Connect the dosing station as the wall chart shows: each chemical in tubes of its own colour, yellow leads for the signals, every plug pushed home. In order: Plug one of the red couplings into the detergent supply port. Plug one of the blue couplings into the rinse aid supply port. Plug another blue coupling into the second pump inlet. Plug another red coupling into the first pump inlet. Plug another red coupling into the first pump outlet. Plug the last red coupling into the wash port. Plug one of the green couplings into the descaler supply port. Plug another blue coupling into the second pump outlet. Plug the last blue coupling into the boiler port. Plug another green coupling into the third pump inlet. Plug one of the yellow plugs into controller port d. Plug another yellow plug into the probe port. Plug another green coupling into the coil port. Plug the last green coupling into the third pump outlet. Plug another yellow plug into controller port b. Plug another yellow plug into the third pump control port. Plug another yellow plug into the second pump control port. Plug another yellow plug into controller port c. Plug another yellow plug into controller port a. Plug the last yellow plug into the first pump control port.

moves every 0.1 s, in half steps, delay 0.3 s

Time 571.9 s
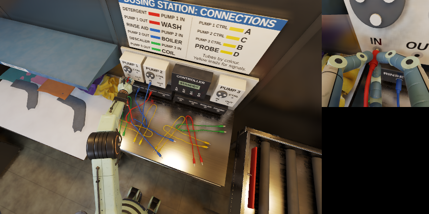C561 R440707417503531595580556479010t500487646i509505645m487509647e445640285

R500500502502504500500t500529479i469482471m536477467
R500502502502502498500
R500502502502502498500t500525483i473484476m532478472
Rt500522486i476486480m529480476
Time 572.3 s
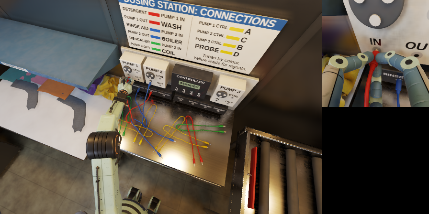C561 R440707417505530595580556478007t500489645i507505644m489510646e445640285

R502500504t500525484i473484476m532478472
R503502508t500528481i470482472m534476468
R505502514
R506502519
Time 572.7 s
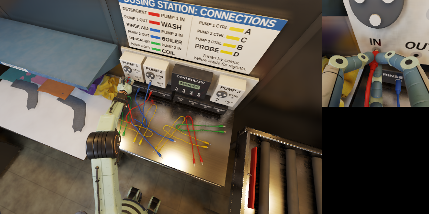C561 R440707417506529595580556478007t500489645i508505644m489510646e445640286

R508502521
R506504523
R501506514t500523484i479488480m525478474
R501508510t500493503i510506507m495495504
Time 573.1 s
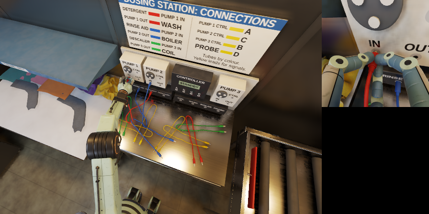C561 R441707419506529596580556478000t500492643i501501640m496510643e445641286

R499508510
Rm497494503
Rm499493501
Rm500493501
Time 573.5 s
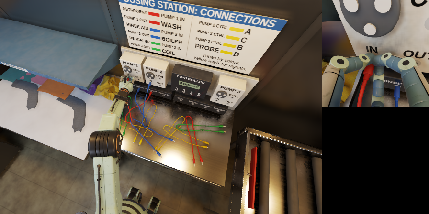C561 R442707421506529596580556478001t500489645i503501641m496510645e445643288

Rt500508496i491497496m508488493
Rt500520489i478490484m521480480
Rt500518490i480491486m519485482
R498502504502500500500t500506496i495501496m505492493
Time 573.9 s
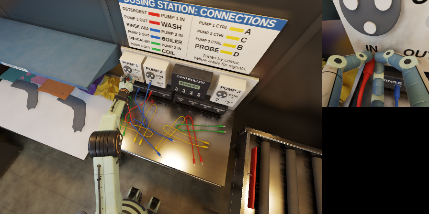C561 R442707421506529595580556478005t500486646i509502644m498509646e445643288

R498504502t500494501i509509504m488502502
R496506498t500490502i514512506m482505504
R494506496500502498500i513511506m483504504
R492504495502502498500i509508503m486502503
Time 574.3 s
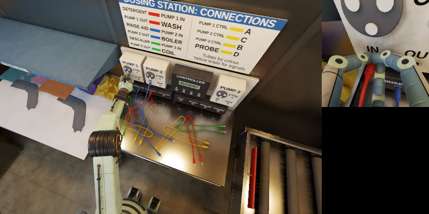C561 R441707421506528596580556478001t500488644i505498641m501509643e445643288

R494502496502502500500i508507503m490498501
R496504496502502500500i506506502m496498500
R496504496i505505502m499498500
R494504496502502500500m501499500
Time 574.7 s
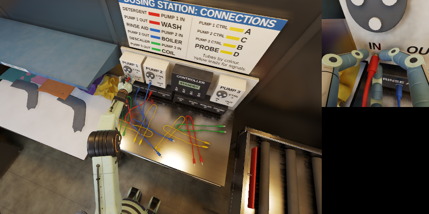C561 R440708420507527596580556478024t500479647i516508645m484513647e444643288

R492504495
R494504497i499499500
R496502498500502498500i498497499
Ri497497499
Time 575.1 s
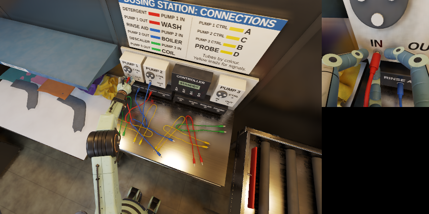C561 R439708419509526596580556478029t500479647i521513647m481511647e443643287

R496502500
R498502500
R500500500502500500500
hold
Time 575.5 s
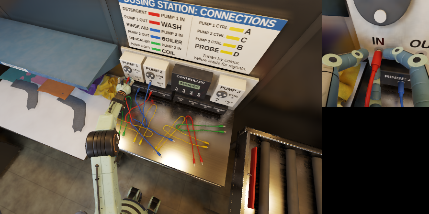C561 R438709419510526596580556477027t500479647i519511647m482511647e443643288

hold
R500498496
R499498492
R499498490
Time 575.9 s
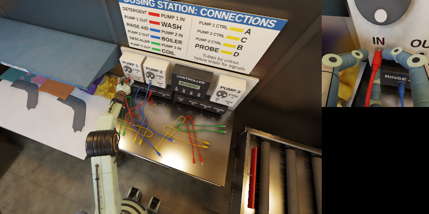C561 R438709419510525596580556477026t500479647i518511647m482511647e443643288

R501498492
hold
hold
hold
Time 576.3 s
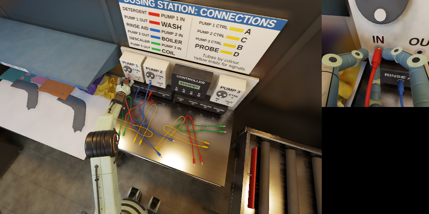C561 R438709417510525596580556477026t500479647i518511647m482511647e443642287

Rt500501500m501499500
Rt500505500i496498500m504497500
hold
Rt500505500i496498500m505497500
Rt500505500i496497500m505498500
Rt500505500i496497500m505497500
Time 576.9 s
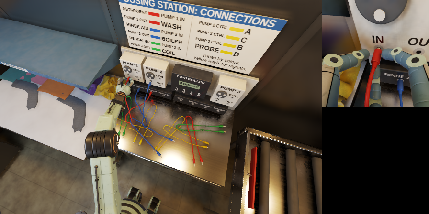C561 R438708417510525596580556477022t500482647i517510647m484509647e443642287

R500500500t500505500i496497500m500500499
Rt500502499i497499499m504498498
Rt500515492i481489489m520488488
Rt500525484i470482476m533481476
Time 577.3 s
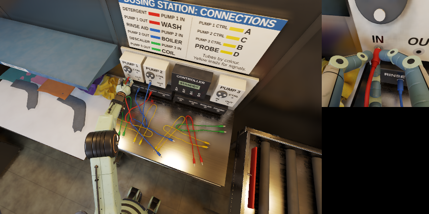C561 R438708417510525596580556477013t500487647i513507647m487508648e443642287

Rt500523485i471483477m530482477
Rm530483477
Rt500523485i471484477m530482476
hold
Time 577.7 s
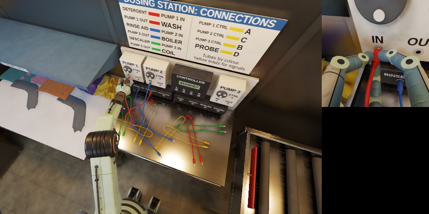C561 R438708417510525596580556477009t500489646i512506646m489507647e443642287

Rt500524485i470483476m531481475
Rt500526482i467481471m534480470
Rt500529479i464480467m537478466
R500500502t500530479i464479466m537478465
R502502504
R501502508
R503502512
R505502516
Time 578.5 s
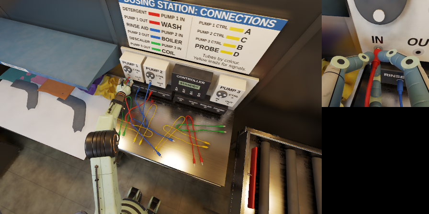C561 R439708417510525596580556477008t500490646i511506646m489507647e443642287

R504504518
R504504518
R506504519
R505504516
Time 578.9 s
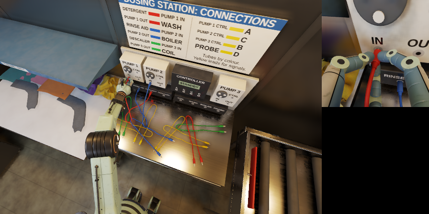C561 R439708418510525596580556477008t500490646i511506646m488507647e443643287

hold
hold
R503504508t500527481i467480471m536480469
R502504504t500522486i472484478m530483477
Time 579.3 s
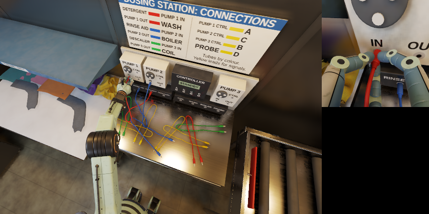C561 R439708419510525596580556477008t500490646i511507646m488507646e443643288

R500504502t500517491i479487486m524487485
R498504498t500512494i484491491m518490490
R498504496t500510495i487493493m515491492
R498502496t500508496i489494494m513493493
